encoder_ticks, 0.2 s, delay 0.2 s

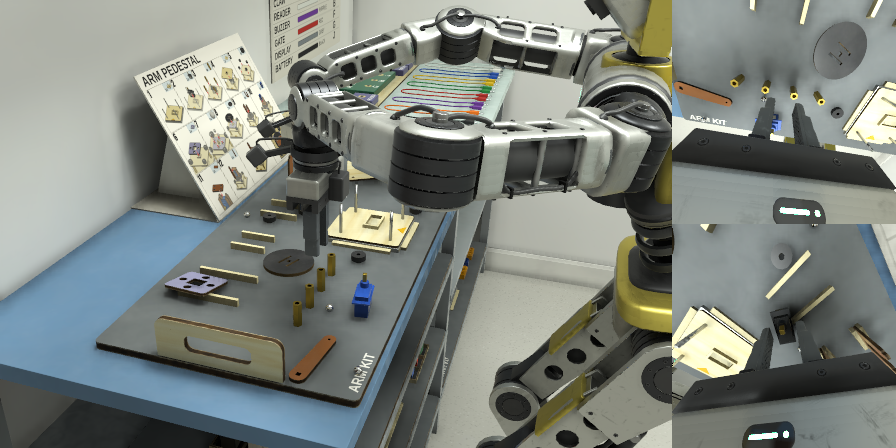R joints 99 -3 -120 46 -62 76 -19, 565 -16 59, 0 0 -100, 88 -48 0, 33. L joints 102 55 -102 103 -83 86 -131, 441 255 104, -1 0 -100, 3 -100 0, 26. Torso joints 361. Base. Camera 97 1110 588, 31 -84 -44, -94 -35 1
3173,2019,685,2567,1343,2910,1833,33,3211,2672,884,3225,1098,3031,562,26,361,0,0,2048

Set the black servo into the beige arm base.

3165,2018,683,2565,1340,2905,1832,8,3211,2672,884,3225,1098,3031,562,26,361,0,0,2048
